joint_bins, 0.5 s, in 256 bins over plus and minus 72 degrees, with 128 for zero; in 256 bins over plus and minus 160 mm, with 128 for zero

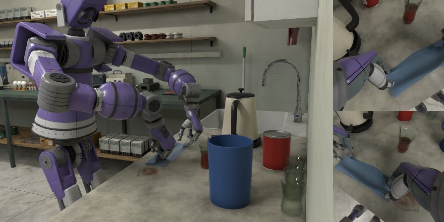R joints 75 40 -87 97 77 -61 58, 400 -54 45, -55 30 -78, 83 17 -52, 11, tips 15 28 124, 15 65 125, 7 43 74, -10 40 66. L joints 71 48 -81 93 76 -66 46, 414 162 26, -54 -20 -82, -84 9 53, 11, tips 15 -28 124, 15 -66 125, 7 -44 74, -10 -40 66. Torso joints 526. Camera 888 -1010 415, -42 89 -20, 91 42 -4

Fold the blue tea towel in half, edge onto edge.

128 127 128 127 124 131 128 30 128 128 128 128 128 128 128 128 128 128 128 128 128 128 128 128 125 130 128 31 128 128 128 128 128 128 128 128 128 128 128 128 128
